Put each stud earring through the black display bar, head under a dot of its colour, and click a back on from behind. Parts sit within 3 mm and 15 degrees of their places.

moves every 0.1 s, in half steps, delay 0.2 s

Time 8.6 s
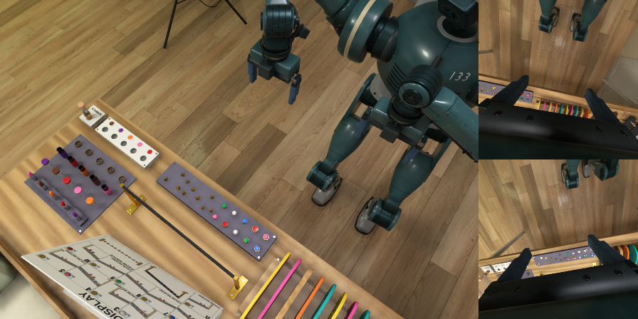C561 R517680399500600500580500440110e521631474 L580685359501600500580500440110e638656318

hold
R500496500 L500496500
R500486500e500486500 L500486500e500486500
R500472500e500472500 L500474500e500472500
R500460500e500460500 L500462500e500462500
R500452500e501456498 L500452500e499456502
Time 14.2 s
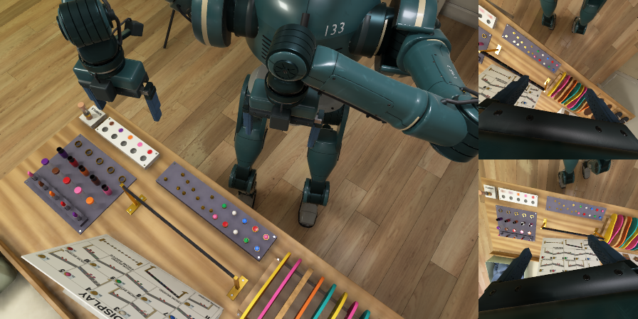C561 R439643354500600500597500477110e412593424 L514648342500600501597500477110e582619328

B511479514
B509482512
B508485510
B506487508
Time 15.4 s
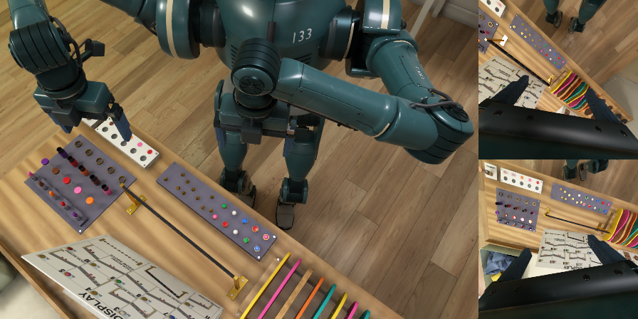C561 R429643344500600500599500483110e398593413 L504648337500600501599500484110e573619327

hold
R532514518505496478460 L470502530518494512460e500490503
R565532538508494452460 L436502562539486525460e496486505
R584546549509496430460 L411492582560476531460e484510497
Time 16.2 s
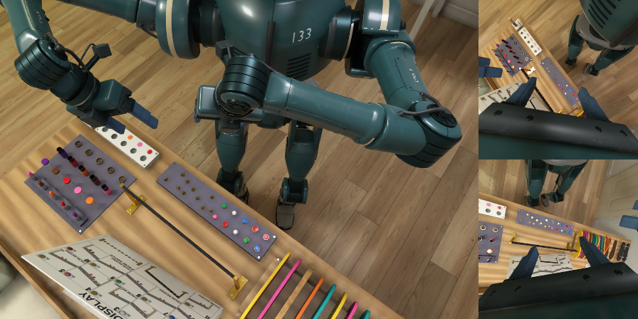C561 R448656354558582504581444481071e385617420 L482644357470583547595526515073e569625326

R534622484508558447460 L414428520580454519460
R533626485518564456464e514628571 L420428491583452516500
R535622492532568459500 L426430465582450513500
R536602501542568459500 L430438437581450512500
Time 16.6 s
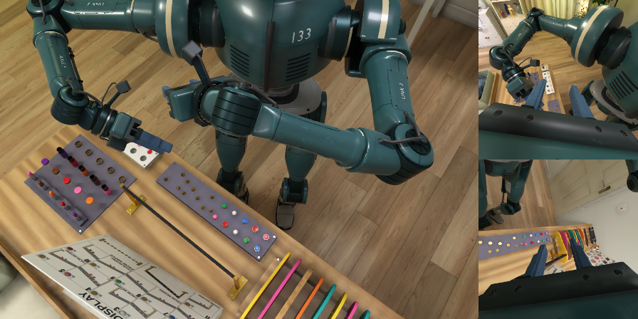C561 R456681351583551478537420453035e383650434 L463630362441542569579516559037e565637325

R532576503548564457500 L436448414578448512500
R524554496549564453500e514522527 L445464385575444513500e513548506
R514540486548564454500e510514519 L455480362572440513500
R503532477545566454500e510516513 L473502348565438515500
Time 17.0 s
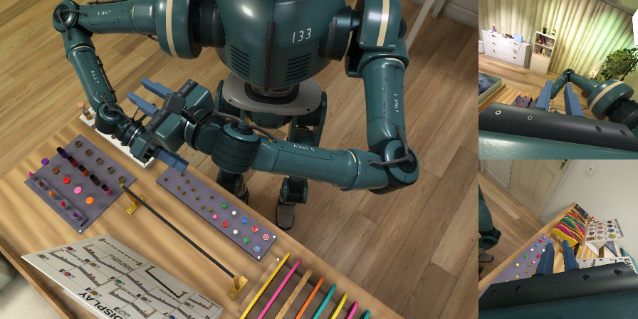C561 R463699351580536452482438424017e388659443 L450620344415500553552480583024e565648325

R495530468541568453500e507520504 L486520344555436515500
R491534461536572457500 L505536343545434514500
R487542459532574461500 L522546347534434515500
R489554463530574470500e527576483 L539554361521432512500
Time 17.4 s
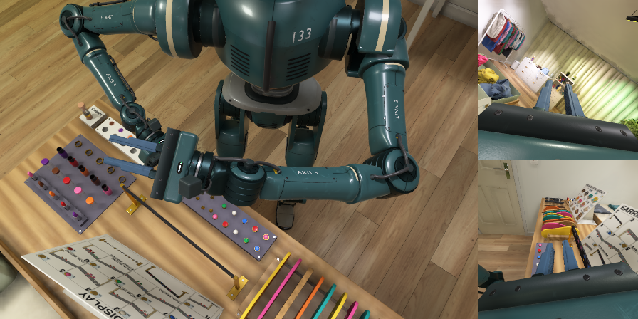C561 R463706344560530426429476433017e389664443 L446623312403478505516448584024e569656326

R499564470531574481500e551610488 L551560379512432507500
R510566485531562494500 L565568393506426499500
R519556495527546502500 L582584404500418490500
R514536501520528504500 L584604432502420473500e520486498
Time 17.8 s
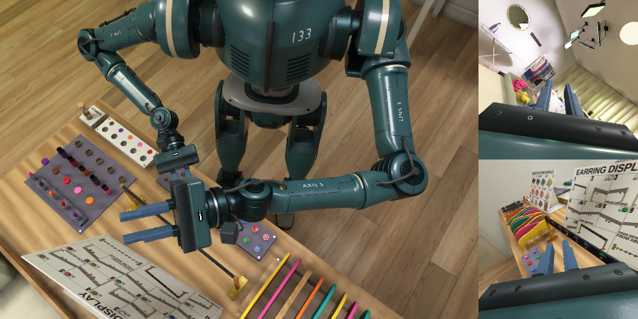C561 R462718338522541411403500476017e399684440 L456636286414475455478439576024e576658327

R506514502 L576626467508426452500
L561640501518444437500
L545650530530462429500
L537650549540480427500
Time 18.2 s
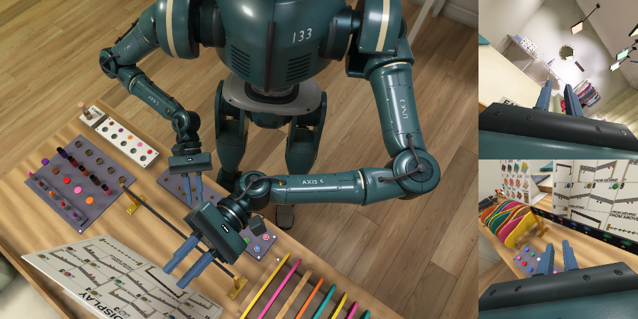C561 R464723338510549413401500488017e405693438 L472661277444500417427452550024e578655326

L532646565546494429500e478478495
L534642578552502434500e483482496
L538634586557508438500
L544624598561512444500
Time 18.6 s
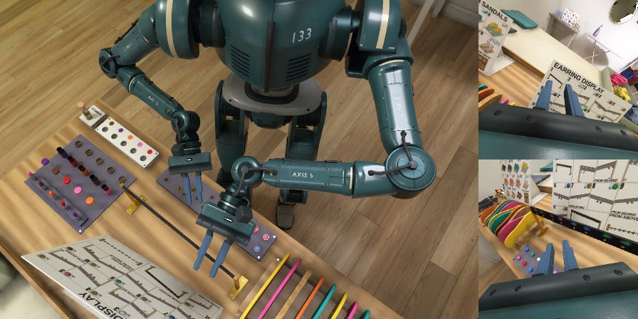C561 R464723338511549413401500488017e405693438 L480692290463550421407484533024e574652325

L551616604568512449500
L558604612575506456500
L561588618582500464500
L551562604574494476500
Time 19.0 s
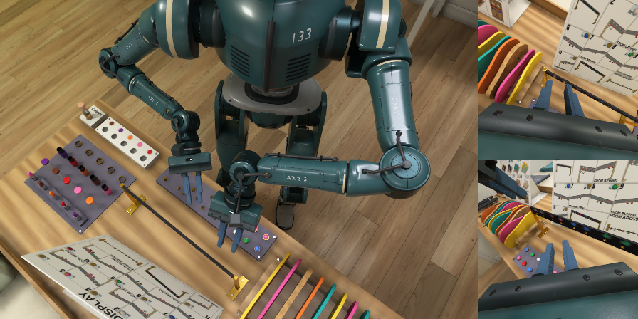C561 R464723338511549413401500488017e405693438 L490714309483586452407502537024e573652325

L539538576558488486500
L520518542535490492500
L507506516515494497500
hold
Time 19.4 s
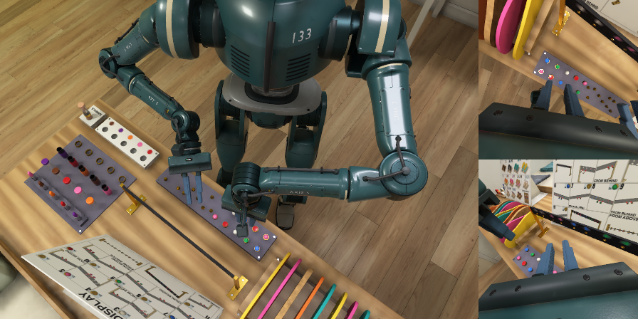C561 R464723338511549413401500488017e405693438 L500726328499600497405500532024e574658326

hold
hold
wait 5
R464536509500494500500 L480540502500504500500
R431574518500486500500 L461580504500508500500
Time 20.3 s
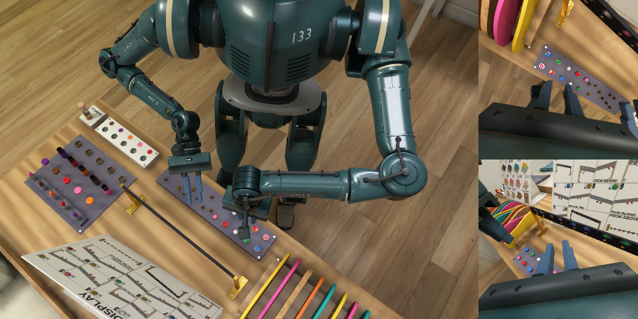C561 R464723338511549413401500488017e405693438 L500726329500600500405500531024e575660327

R427602520500480500500 L458602507500510500500
R446610515500478500500 L468600505500510500500
R470600511500480500500 L482588503500508500500
R485578506500486500500 L490568500
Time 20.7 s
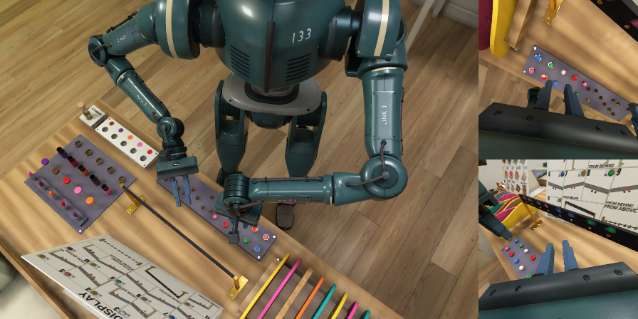C561 R453736341518548414402500479017e399684443 L494739330500600500406500535024e567667329

R495546503 L497538500499502502500
hold
hold
L500500500
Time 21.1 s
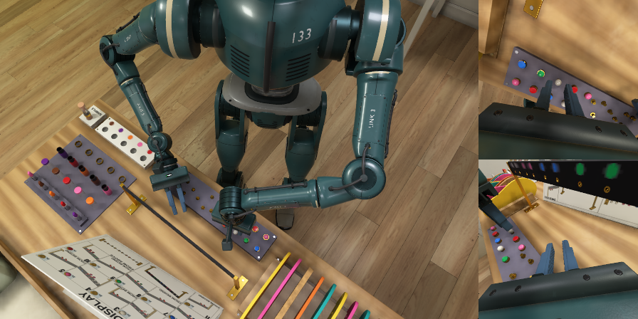C561 R449753343527548417405500469017e406689447 L491754330500600500408500539024e563674333

hold
hold
hold
hold
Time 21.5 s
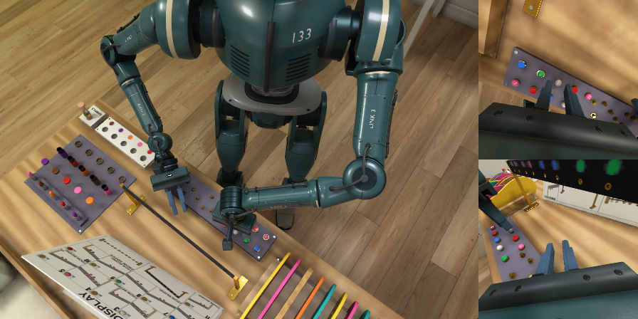C561 R449753343527548417405500469017e405689447 L491754330500600500408500539024e563674333

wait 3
R528500510 L500510500
R554500519 L500518500
R566500523 L500520500
R563502521e530522511 L500520500
R546508517e528520513 L500518500
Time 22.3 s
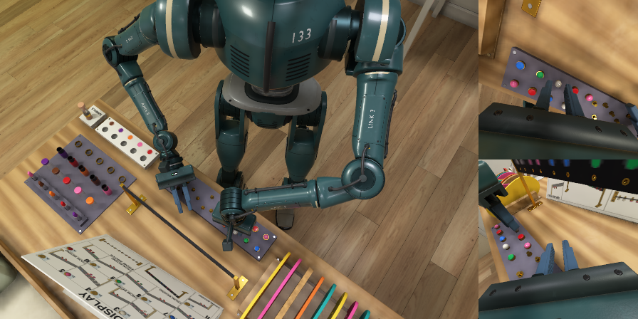C561 R455753345527548417405500469017e407691448 L491756330500600500408500539024e562675333

R528512510e524514509 L500512500
R512514505e515510504 L500506500
R503512500e510506503 L500504500
R500508500e506504502
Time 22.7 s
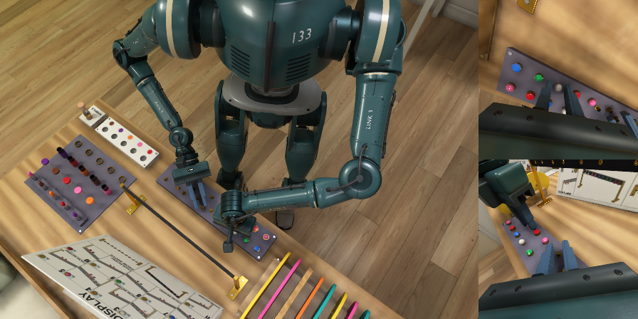C561 R465754348526548417405500470017e413695450 L492759330500600500408500539024e561677334

R500504500e503502503
Re500502500
hold
hold
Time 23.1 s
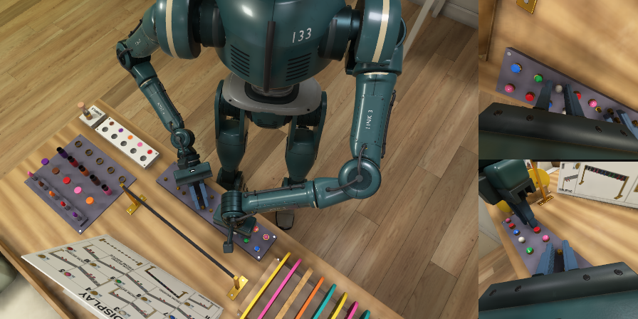C561 R465756348527548417405500469017e414696451 L492760330500600500408500539024e561677335

R500500500500500500490 L500500500500500500476
hold
hold
R500500500500500500497
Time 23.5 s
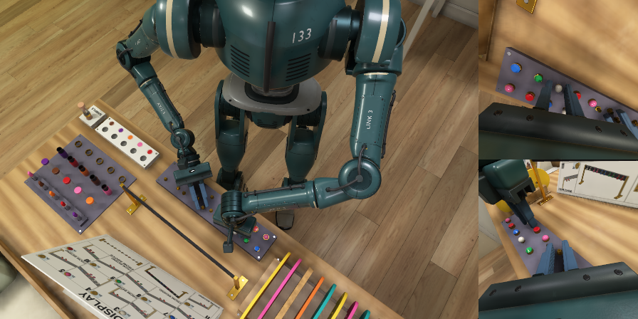C561 R465756348527548417405500469007e414696450 L492760330500600500408500539020e561677334

hold
hold
R500498500500500500507 L500498500
R500488500 L500482500
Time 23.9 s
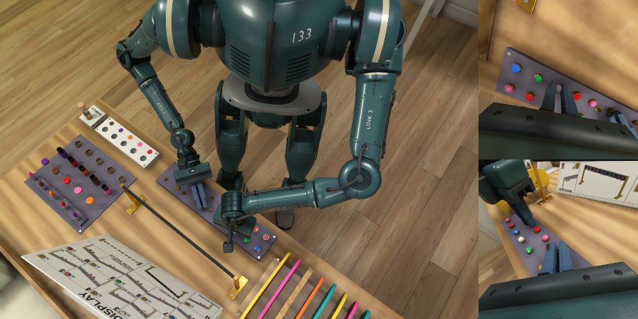C561 R465756348527548417405500469006e414696450 L492760330500600500408500539011e561677334

R500472497503500497500 L500466497496500502500e506476487
R500446487516504493500 L502454494482502509500
R502426478531510487500 L505452491468504517500
R505426468541512485500 L506456484457506524500
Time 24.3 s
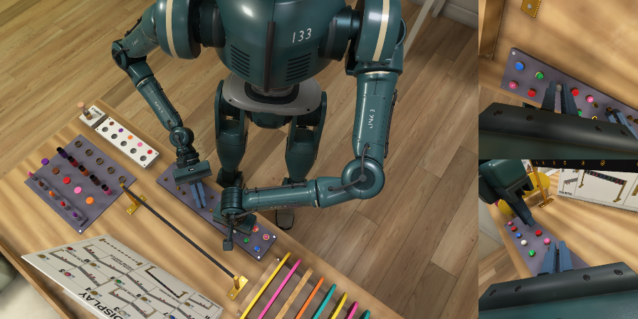C561 R465752348527550417405502470006e412694449 L491755330498600497408500540011e562675333

R510430456544510484500e457472398 L506458477454508527500
R513434446547510484500 L507460472453508529500
R518438437548512483500 L508460465450508529500
R521442427549514481500 L509462461447508529500
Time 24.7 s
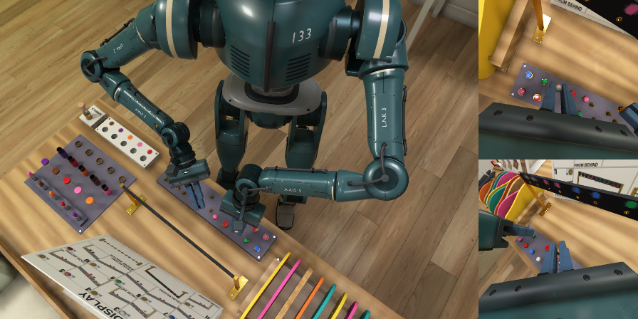C561 R466734337527571435404522484006e396685423 L493744325477590464411496546011e575670330

R524446414553516479500 L507464454445508532500
R526448405555516478500 L505466447441508534500
R530456400556516476500 L502470444440508536500
R531464399555516478500 L499474445440508536500
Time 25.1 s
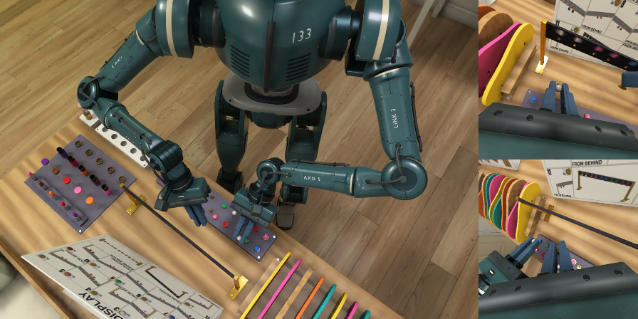C561 R471723320533586462408539507006e403687395 L494737316456562435415495553011e585673333

R529478405552514481500 L493480452442508533500
R526490412548514483500 L491488461447508529500
R521504427542514483500 L490492474458508523500e482530516
R517516444538514485500 L491496482472506516500
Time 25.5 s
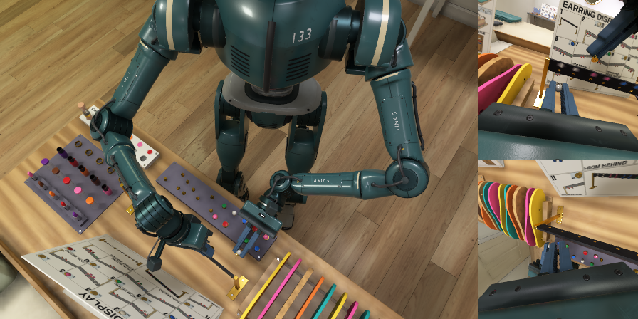C561 R477717299545589492417545532006e420683369 L493733305442519421419497559012e589683339

R513526456537514486500 L490496487480502512500
R508532468533512488500 L494500492489500507500
R504536483526508490500 L498500496496500502500
R499528494517506496500
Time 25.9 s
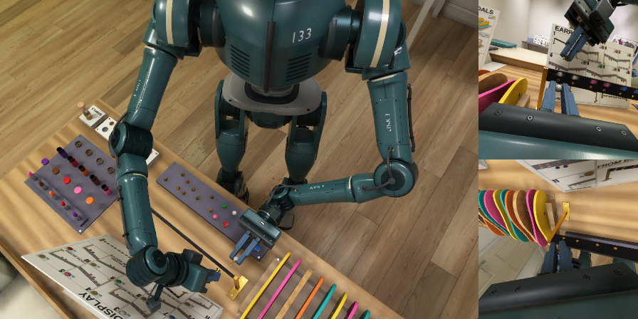C561 R481721289556582512426543552006e435676356 L491732303439501421421500561012e585686341

R498512499
hold
hold
hold
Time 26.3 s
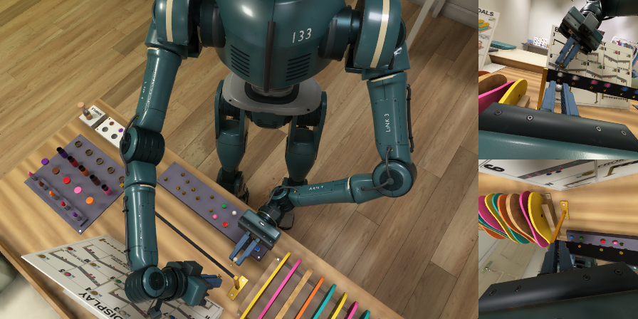C561 R481725289558580516428540556006e440674354 L491732302438500421421500562012e585686340

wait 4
R502506501 L495500496
R503512503 L492500491
R505516504 L490500490
R502518504 L492500491501500498500
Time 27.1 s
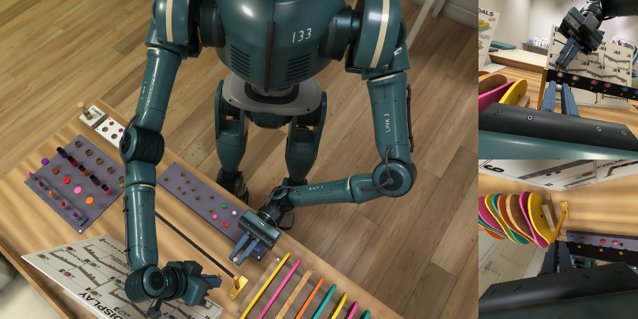C561 R481725289558580516428540557006e440675354 L491732302438500421421500562012e584686340

R502522504497500503500 L494500492
R503524503495500503500 L494500492
R502520501495500503500 L494500492
R502512501 L494500492
